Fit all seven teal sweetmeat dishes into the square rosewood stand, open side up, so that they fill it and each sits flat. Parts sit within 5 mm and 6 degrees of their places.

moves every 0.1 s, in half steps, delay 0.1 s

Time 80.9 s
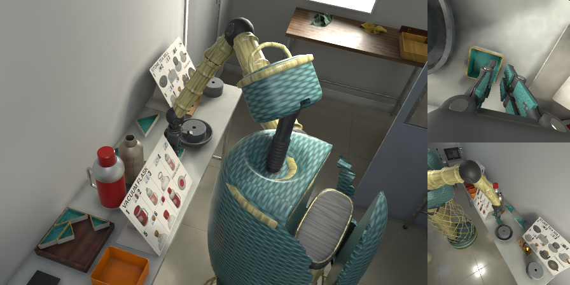C543 R482831578500600500474500403018e541669583

R499512499
R500520497e496518504
R501526499e493522505
R500524500e492518503
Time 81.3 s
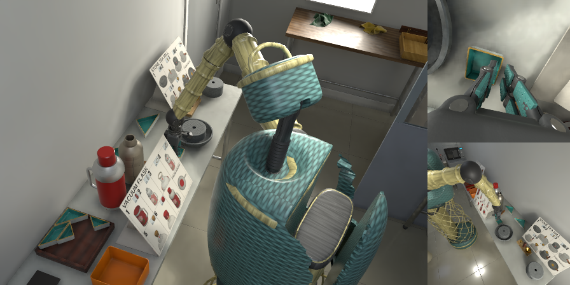C543 R481835577500600500474500403018e539672584

R499516499e492508500
R500508497e494506500
Re496502499
hold
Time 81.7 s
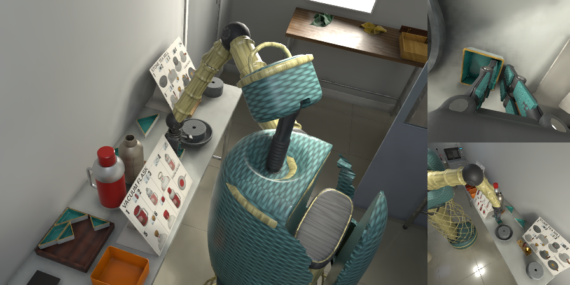C543 R481838577500600500474500403018e538674584

R500498500500500500482
R500500500
hold
hold
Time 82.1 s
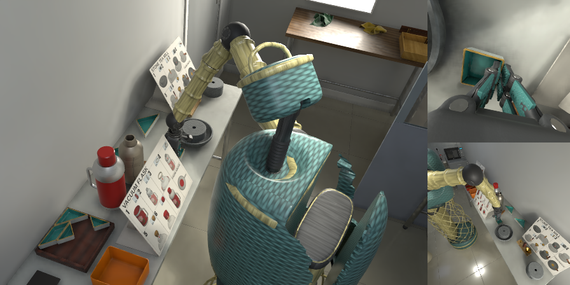C543 R481838578500600500474500403003e538674584

hold
hold
R500494497
R500480497
R499452499
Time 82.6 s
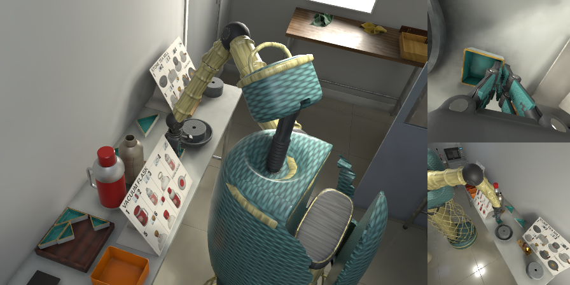C543 R481837577500600500474500403003e539673584

R499428499
R500408500e554444498
R501400499e562444497
R500398500e563442493
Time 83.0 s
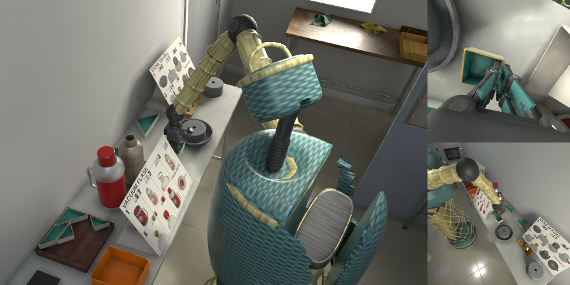C543 R481821577499600500474500403003e549661583

R501398499e559444489
R500398497e557446487
R497398494e555450485
R492396488499498499500e547452481
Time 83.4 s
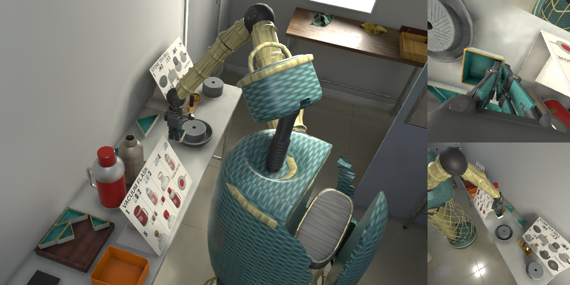C543 R482799577499600500474500403003e562649580

R483396477499496499500e536452479
R463396458501494499500e511450473
R446398437501490499500e490450466
R434398421501488499500e474450460
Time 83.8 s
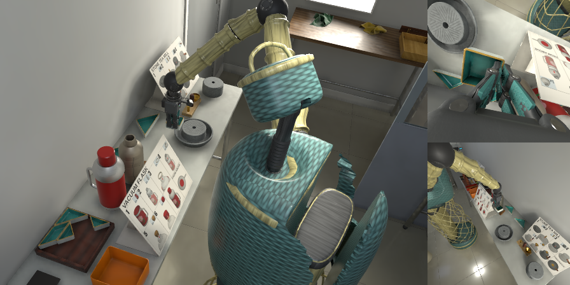C543 R476777571499600500478500403003e566638574

R429400411500488500500e465452458
R428412404500488500500e456458457
R428430404499486499500e446466459
R426458406499486499500e433478461
